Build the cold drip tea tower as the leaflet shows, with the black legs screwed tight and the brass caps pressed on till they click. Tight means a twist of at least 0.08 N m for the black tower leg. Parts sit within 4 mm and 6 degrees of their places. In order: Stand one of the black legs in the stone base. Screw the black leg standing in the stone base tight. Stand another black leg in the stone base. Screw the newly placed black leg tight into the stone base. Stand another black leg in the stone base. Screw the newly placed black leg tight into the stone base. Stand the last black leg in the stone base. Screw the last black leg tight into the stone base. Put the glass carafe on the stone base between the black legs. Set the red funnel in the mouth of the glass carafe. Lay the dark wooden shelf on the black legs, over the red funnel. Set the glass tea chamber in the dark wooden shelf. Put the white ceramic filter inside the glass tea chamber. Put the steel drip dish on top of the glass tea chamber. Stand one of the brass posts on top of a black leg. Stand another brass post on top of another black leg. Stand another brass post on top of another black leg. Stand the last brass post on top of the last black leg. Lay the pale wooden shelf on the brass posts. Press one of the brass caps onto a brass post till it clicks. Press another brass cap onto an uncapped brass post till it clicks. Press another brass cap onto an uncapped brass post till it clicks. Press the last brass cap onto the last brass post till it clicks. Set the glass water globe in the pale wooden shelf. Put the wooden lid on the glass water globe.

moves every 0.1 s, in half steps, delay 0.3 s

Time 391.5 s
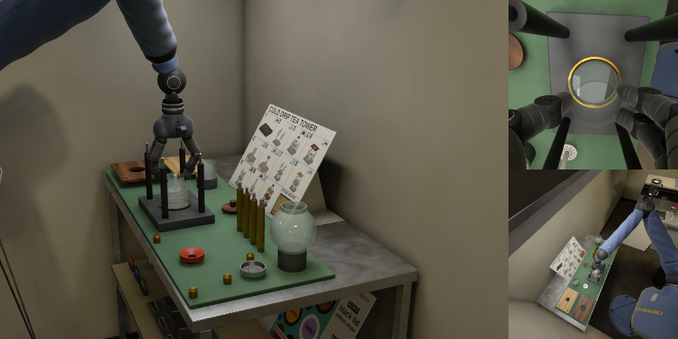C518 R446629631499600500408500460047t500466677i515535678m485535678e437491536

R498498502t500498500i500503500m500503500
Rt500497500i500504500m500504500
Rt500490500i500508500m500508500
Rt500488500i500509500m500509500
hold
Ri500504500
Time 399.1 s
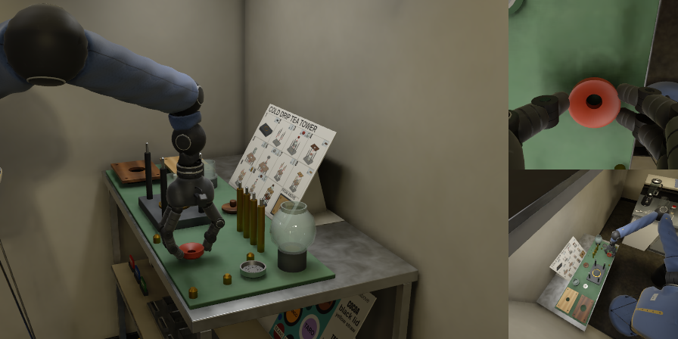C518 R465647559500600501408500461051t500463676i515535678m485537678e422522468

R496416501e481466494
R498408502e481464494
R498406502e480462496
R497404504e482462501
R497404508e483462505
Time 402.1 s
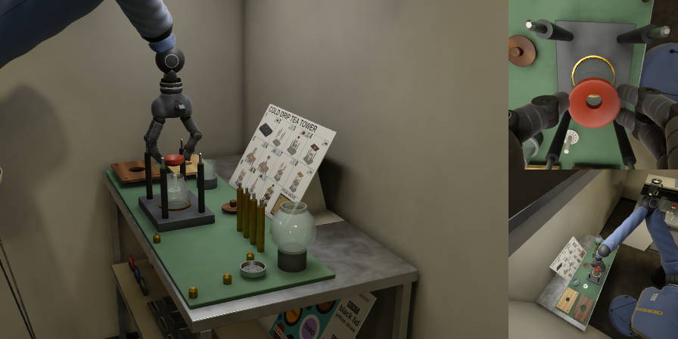C518 R446617631500600500408500460050t500463676i515535678m485537678e436491530

R498512502
hold
hold
hold
R498498502
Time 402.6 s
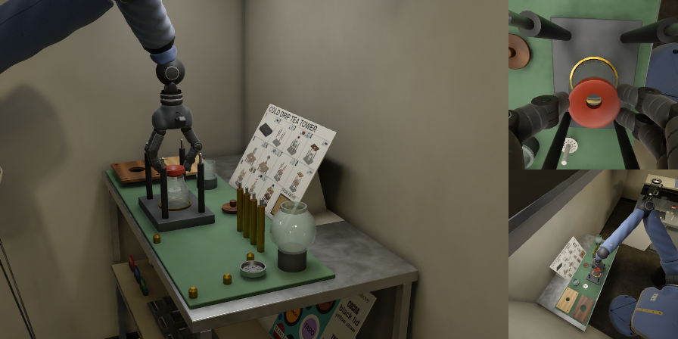C518 R446623631500600500408500460050t500463676i515535678m485537678e439494531

R496500501
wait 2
R498500502
hold
R498500502
R498500502
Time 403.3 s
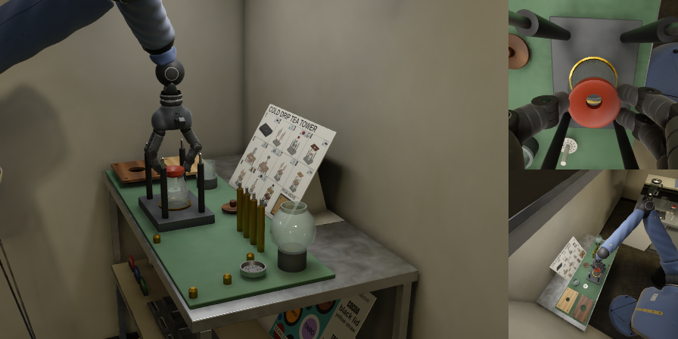C518 R446623631500600500408500460050t500463676i515535678m485537678e439494531

R498502502
hold
R498500502
R498500502
R498502500
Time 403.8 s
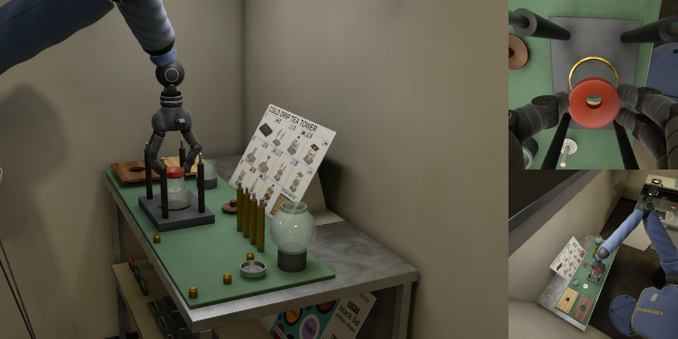C518 R446624631500600500408500460050t500463676i515535678m485537678e439495531

hold
R498500502
R498502502
R498502502
R498502502
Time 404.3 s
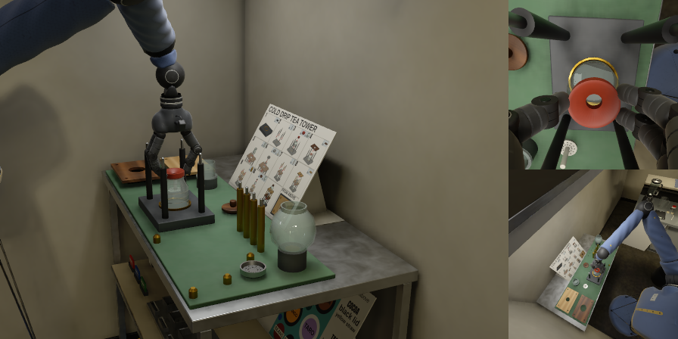C518 R446625631500600500408500460050t500463676i515535678m485537678e439496531

hold
R498502500
R498498502
hold
hold
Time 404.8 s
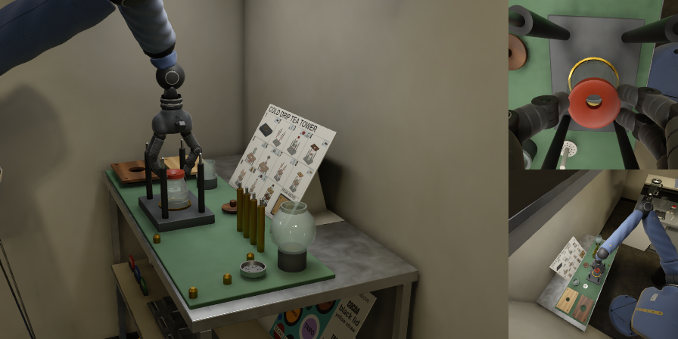C518 R446626631500600500408500460050t500463676i515534677m485537678e440496531

hold
hold
hold
Rt500505499i500496499m500496499
Rt500501500i500499500m500499500
Rt500499500i500501500m500501500
Rt500497500i500503500m500503500
Rt500496500i500504500m500504500
Rt500493500i500508500m500507500
Rt500490500i500511500m500509500
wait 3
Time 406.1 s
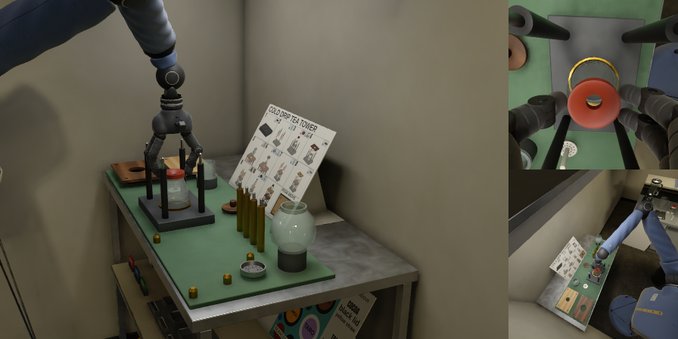C518 R446626631500600500408500460063t500456676i515541677m485543678e440496531

hold
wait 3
R498490500
R496482499
R496470501
R497460504
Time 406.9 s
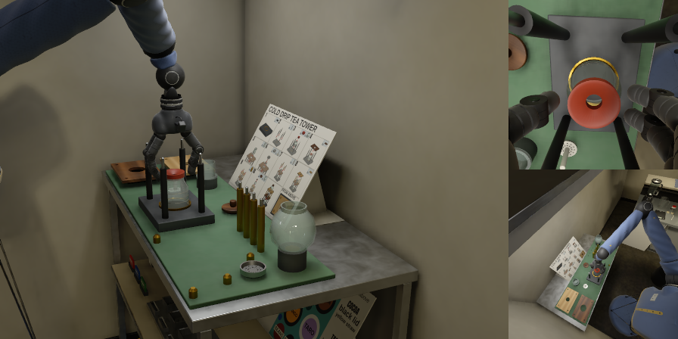C518 R446625631500600500408500460076t500450676i515548677m485548678e439496531

R498448502
R496438499
R498424500e474460487
R497416506e471456493
R488416522e474458509
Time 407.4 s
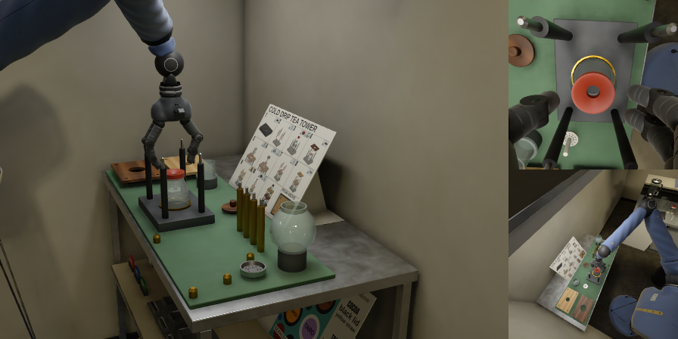C518 R446614630500600500408500460076t500450676i515548677m485548678e436490528

R476430542t500497500i500503500m500503500e482464529
R463458566e494476554
R456482581t500496500i500504500m500504500e503490572
R453496587t500493500i500508500m500507500e508498579
R453498587t500497500i500504500m500504500e508500579
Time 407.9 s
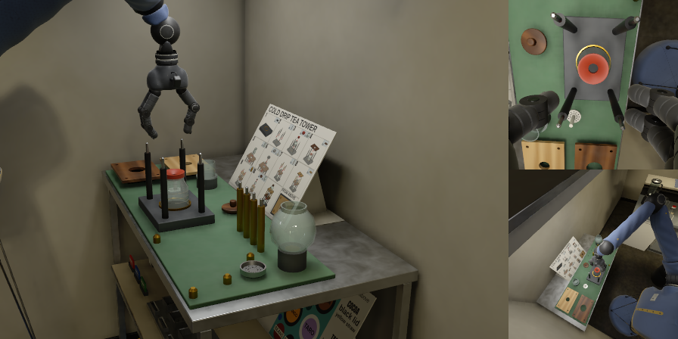C518 R441595639500600500408501460079t500448676i515550677m485550678e430479534

R452498585t500490500i500510500m500510500e504500578
R452498585t500497500i500503500m500504500e502502578
R450498586t500490500i500511500m500511500e500504579
R451498587t500498500i500503500m500503500e497504581
R453498587t500490500i500510500m500510500e495506580
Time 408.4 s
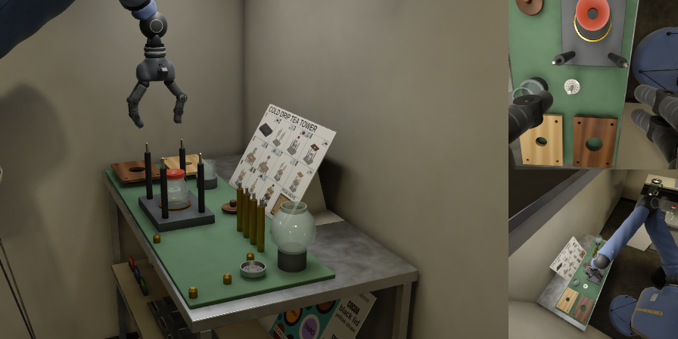C518 R429595662500600500408500460098t500439677i515559678m485559678e430477557

R453498587t500498500i500501500m500501500e491506580
R452500585t500490500i500509500m500509500e487508579
R452498585502500500500t500499500i500501500m500501500e485508581
R452504585t500491500i500509500m500509500e485512581
R454512585t500498500i500502500m500501500e485516583
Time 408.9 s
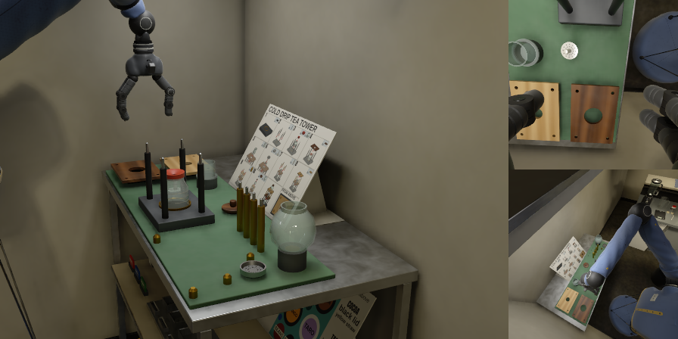C518 R417595685500600499408500460114t500431677i515567678m485567678e427478581

R455530579t500490500i500510500m500509500e489526581
R460546572t500488501i500511501m500511501e494536576
R467566557t500490501i500511501m500511501e504548566
R476578540i500509500m500509500e510554555
R483584523t500495499e517556540
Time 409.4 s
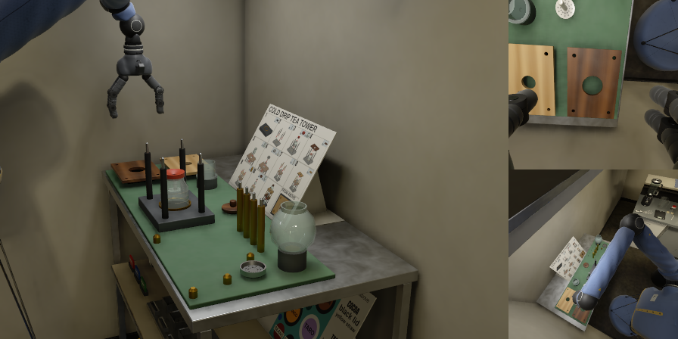C518 R405602707500600499408499460138t500419677i515579678m485579678e422482603

R490584510t500496499e522556526
R496580501e521552518
R496572499e519548516
R498560500e516542511
R498550500e515536509
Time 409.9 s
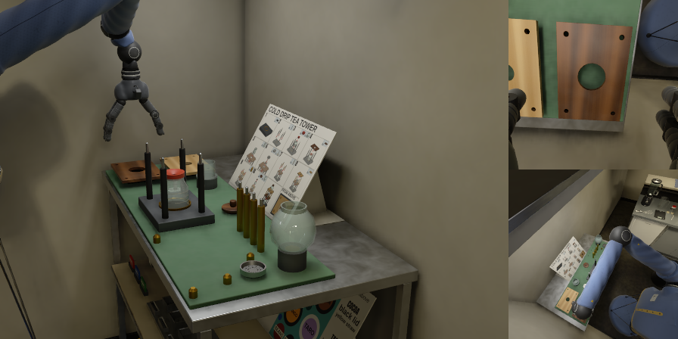C518 R402624713500600500408500460152t500410677i515588678m485588678e425496615

R498542498e513530508
R498532498e509524506
R498522500e506518503
R498514500
hold
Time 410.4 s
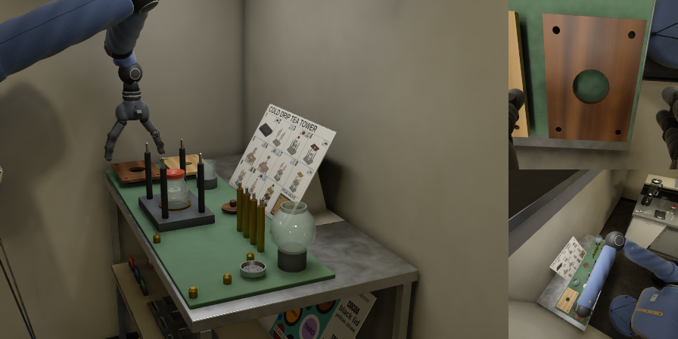C518 R402638713500600500408500460152t500410677i515588678m485588678e428505618

hold
hold
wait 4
R498502500
R500506500
R500510500
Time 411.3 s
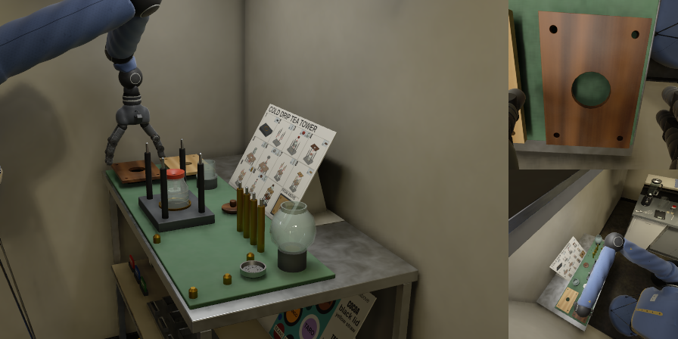C518 R402640713500600500408500460152t500410677i515588678m485588678e429506618

R500510502
R500510502
R498508502
R498508500500500500500
R498508500
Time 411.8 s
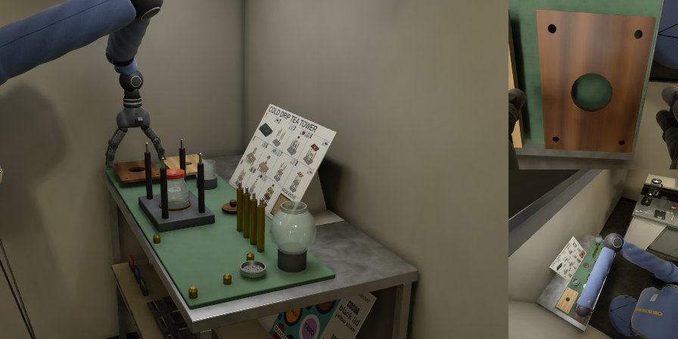C518 R402643713500600500408500460152t500410677i515588678m485588678e429508619

R498510502
R498510502
R498510500
R498508500
R498508500
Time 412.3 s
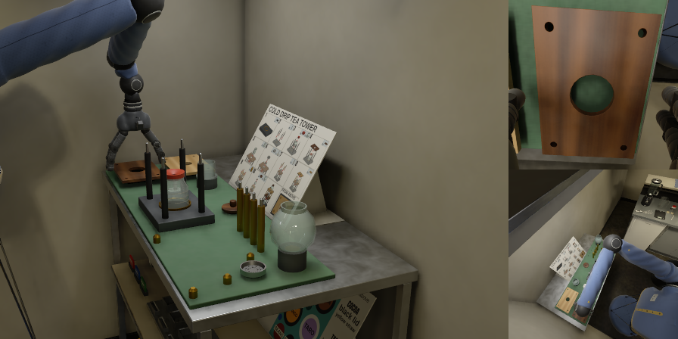C518 R402646714500600500408500460152t500410677i515588678m485588678e430510620

R500510500
R500510500
R498510500
R498508500
R498508500
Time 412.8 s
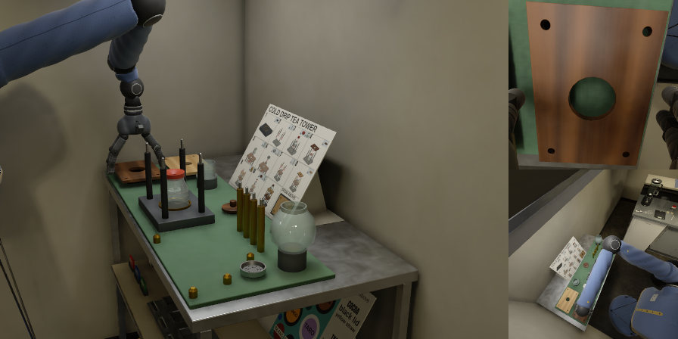C518 R402649714500600500408500460152t500410677i515588678m485588678e430512621

R498506500
hold
R498500500
hold
hold
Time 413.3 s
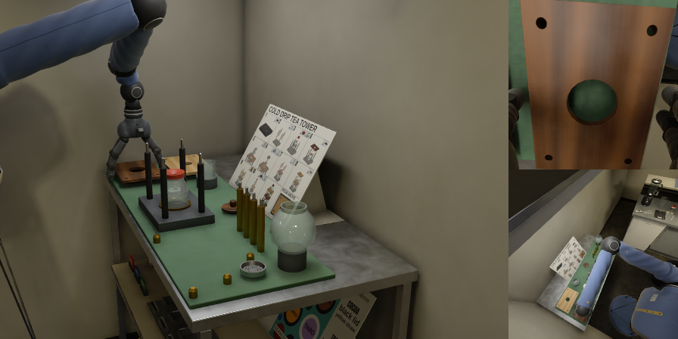C518 R402651714500600500408500460152t500410677i515588678m485588678e430514621

Rt500505500i500495500m500496500
hold
Rt500505500m500496500
Rt500503500i500496500m500496500
Rt500503500i500496500
Rt500503500i500496500m500496500
Ri500496499m500497499
Rt500498500i500496500m500497500
Ri500501500m500501500
Rt500508502i500495502m500496502
Rt500517503i500488502m500489502
Rt500524503i500482502m500482502
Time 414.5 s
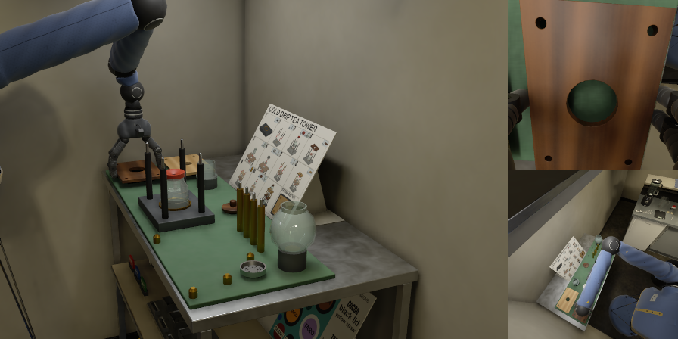C518 R402651714500600500408500460140t500416677i515578678m485579678e431514621

Rm500483502
Ri500482502m500483502
Rt500522503
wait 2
R498492500
R498484500
R500476500
R500470498
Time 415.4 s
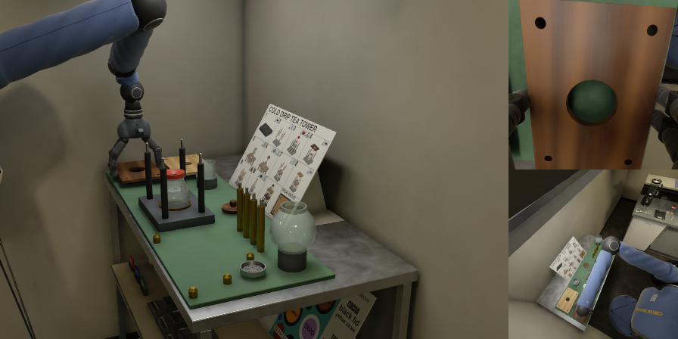C518 R402651714500600500408500460134t500420677i515576678m485577679e431514621

R500462500e495476493
R498454502e491470492
R496446501e492468490
R496442499e492468486
R498434500e490464486
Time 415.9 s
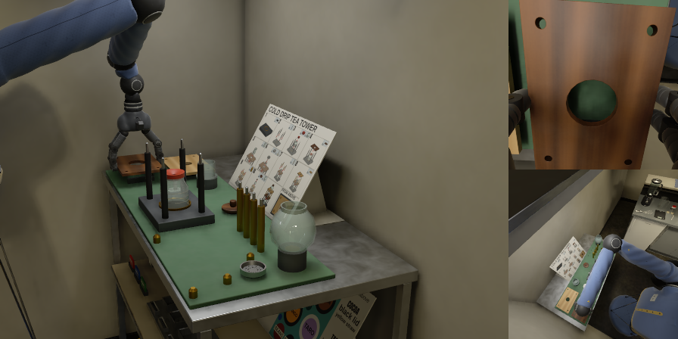C518 R402643714500600500408500460134t500420677i515576678m485577679e429508619

R498430500e489462484
R500424500e487458483
R500426500e485460483
R500424498e485460483
R503426494e485462481
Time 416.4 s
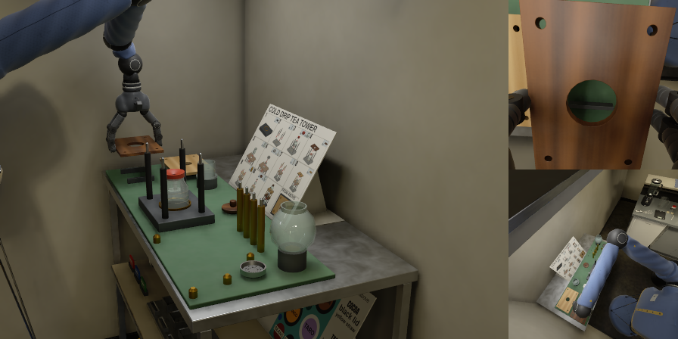C518 R402625713500600500408500460134t500420677i515576678m485577679e426497615

R506426487e489462473
R510430477e492462466
R514438466
R520446459
R526462448
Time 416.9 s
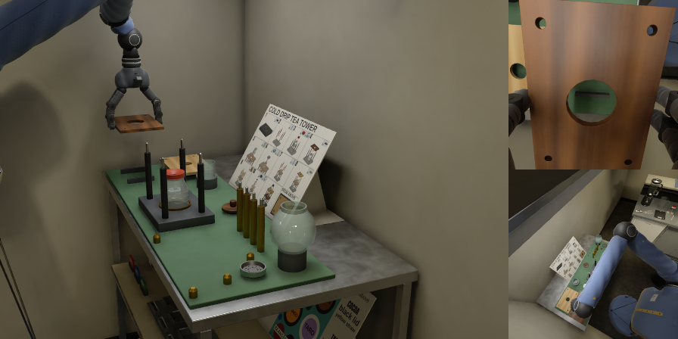C518 R404606711500600500408500460134t500420677i515576678m485577679e423485607

R529472442498498500500
R530482438
R530488438e516492438
R532494437e516494436
R532496437e516498436
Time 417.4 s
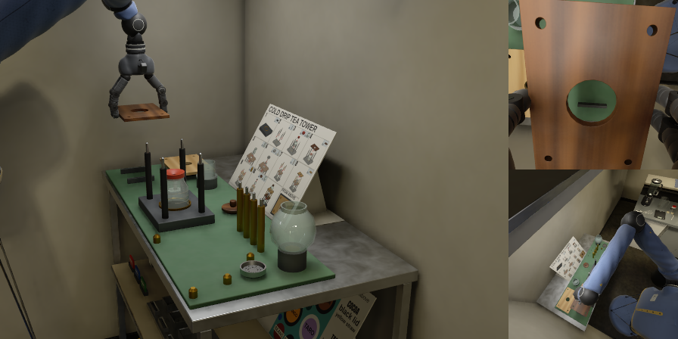C518 R412596696500600500409500459134t500420677i515576678m485577679e425479591

R532500437e516500438
R532500439e513502439
R530498438e511502439
R530498438e509500439
R532496439e507500438
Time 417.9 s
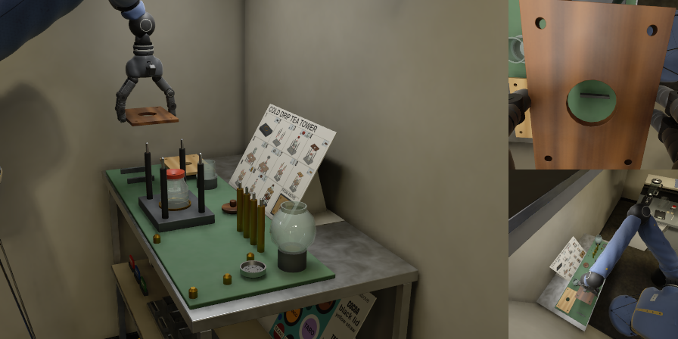C518 R421596679500600500409500459134t500420677i515576678m485577679e429478573

R532496439e507502438
R532498437e505504438
R532498437e503504438
R532498437e503504438
R532498437500498500500e501504437
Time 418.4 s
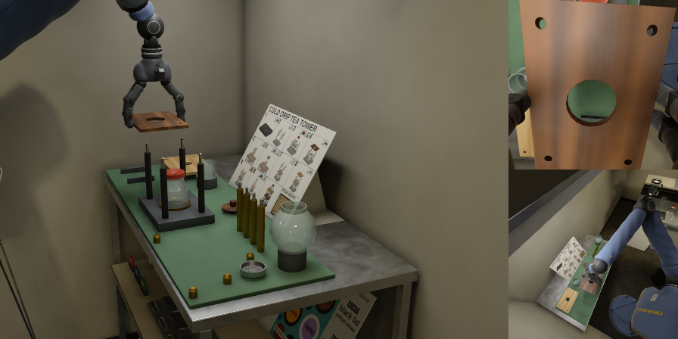C518 R430597661500600500409500459134t500420677i515576678m485576679e431478556

R532498439e499506439
R529498440e498506443
R527496444498500500500
R524496449
R520502459
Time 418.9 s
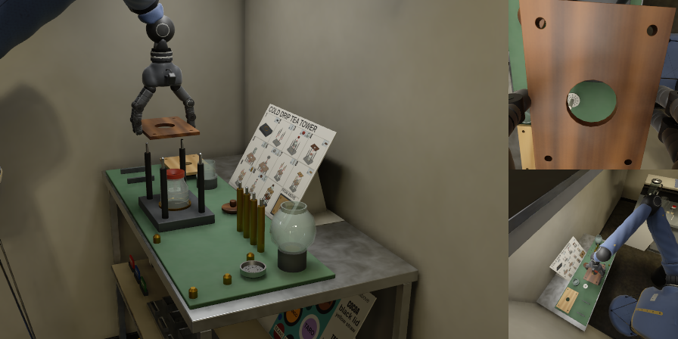C518 R440597644499600501409500458134t500420677i515576678m485576679e430479538

R518510467
R513520476
R507524485
R501522494
R498520498e506510499
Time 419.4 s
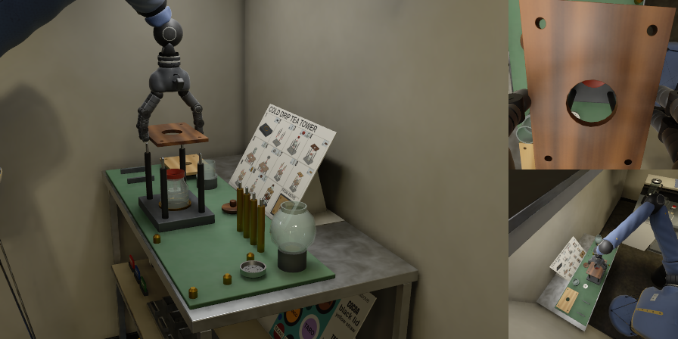C518 R446600632499600500409499458134t500420677i515576678m485576679e431482529

R496514499
R496508501
hold
hold
hold
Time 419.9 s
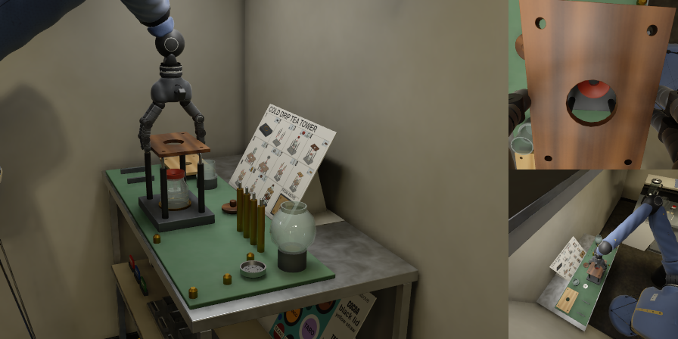C518 R446605631499600500409499458134t500420677i515576678m485576679e432484529

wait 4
R495496503
R493498503
R494500501
hold
R496500501
R496500501
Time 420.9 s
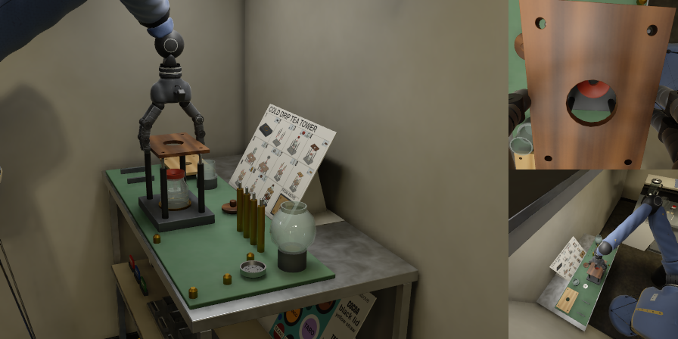C518 R445606632499600500409499458134t500420677i515576678m485576679e433485529

R498500502
R498500502
R498500502
R498500502
hold
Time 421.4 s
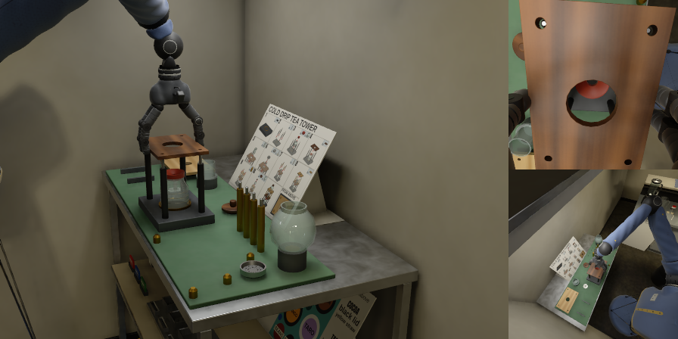C518 R445606631499600500409499458134t500420677i515576678m485576679e433485529

R496500501
R496500501
R498500502
R498500502
R498500502
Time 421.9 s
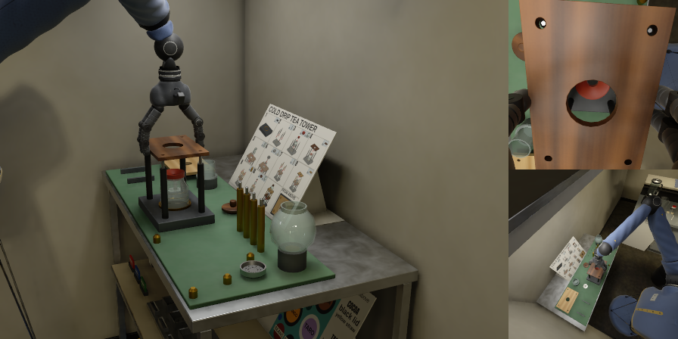C518 R445607631499600500409499458134t500420677i515576678m485576679e433486529

R498502502
R498502502
R498504502
R498504502
R496506501
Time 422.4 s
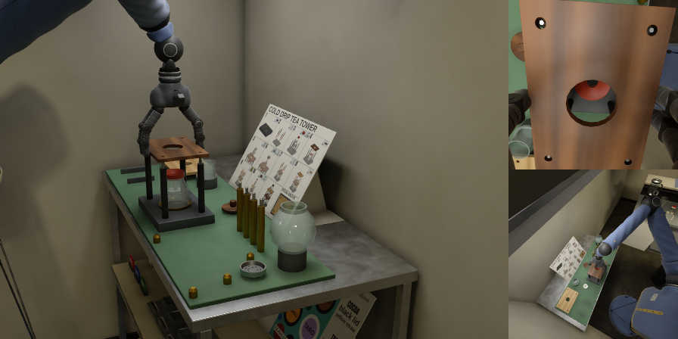C518 R445609631499600500409499458134t500420677i515576678m485576679e434486529

R496506501
R498506502
R498504502
R498504502
R498504502
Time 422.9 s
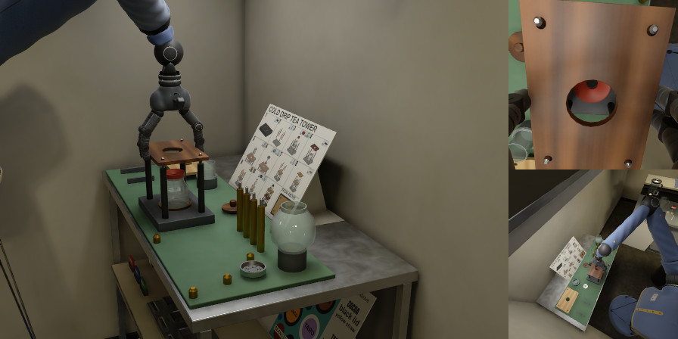C518 R445611631499600500409499458134t500420677i515576678m485576679e435488529

R498504502
hold
R496500501
R496500501
R498500502
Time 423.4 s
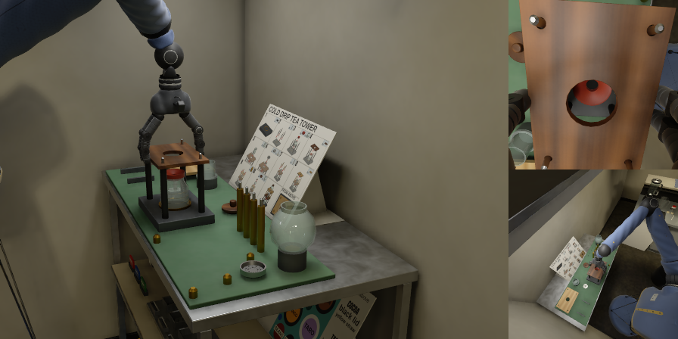C518 R445613631499600500409499458134t500420677i515576678m485576679e435489530

R498500502
R498500502
R498502502
hold
R498496502
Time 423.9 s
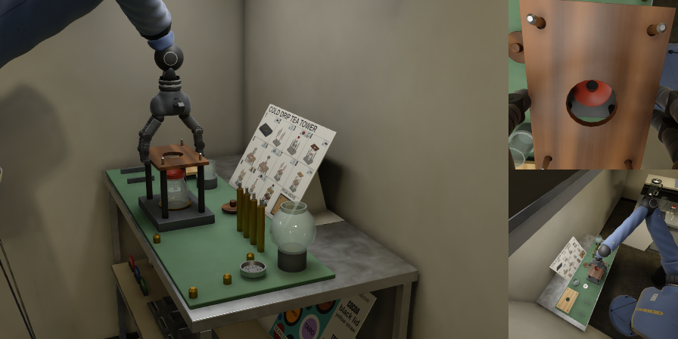C518 R445614631500600500409500458134t500420677i515576678m485576679e436489530

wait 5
R498498502t500516502i500487502m500488502
Rt500505501i500496501m500496501
Rt500499500i500501500m500501500
Rt500498500i500502500m500502500
Rt500497500i500503500m500503500
Rt500497500i500504500m500504500
Rt500495501i500509500m500509500
Rt500494500i500508500
Rt500496500
hold
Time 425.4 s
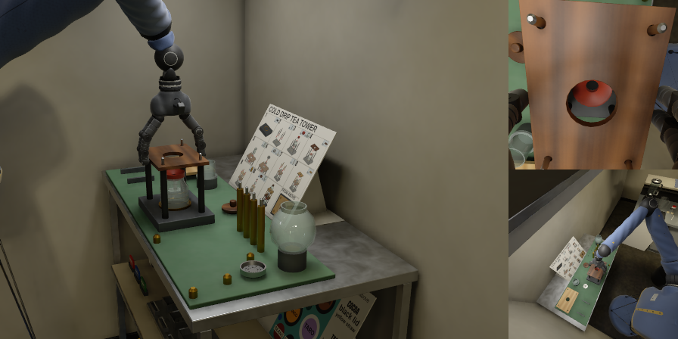C518 R445614631499600500409499458147t500414677i515583678m485583678e436490530

hold
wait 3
R498492502
R496484501
R496472501
R498462502
